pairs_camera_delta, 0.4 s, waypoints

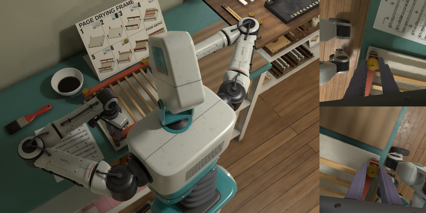R 76 -29 1610, 2 55 84, 72 57 -39, 27. L -182 115 1519, 1 55 84, -82 -47 32, 25. Base. Camera 1438, -2 -55 -84

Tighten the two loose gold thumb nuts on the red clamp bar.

R: position x=+0 y=-1 z=-1 rotation rx=+0.1 ry=+1.2 rz=+1.9 grip=+11 | L: position x=+0 y=+0 z=-1 rotation rx=+0.1 ry=+1.3 rz=+1.9 grip=+10 | base forward=+0 left=+0 turn_left=+0.0
